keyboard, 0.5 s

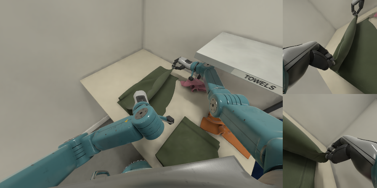R 243 465 612, -35 81 48, -50 -59 63, 0, tips 15 45 122, 21 56 126, 3 51 124. L -9 417 260, -12 96 27, 17 29 -94, 0, tips 16 -41 123, 21 -52 125, 7 -50 124. Base. Head -8 52. Camera 556, 0 79 61, 100 0 0

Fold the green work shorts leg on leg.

R> d11 f27 s17 k1 e1 l3 L> d25 f43 s26 k10 e2 j3
